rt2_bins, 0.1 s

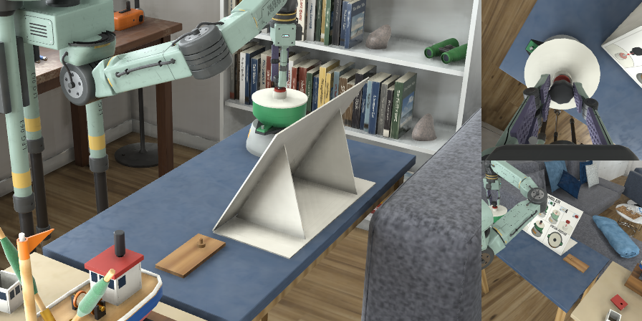R 559 349 197, 0 0 -100, 63 -78 0, 34. Base. Camera 1509 -1378 862, -48 77 -42, 85 53 1

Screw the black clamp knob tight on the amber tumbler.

0 128 128 128 128 128 86 255 128 128 128
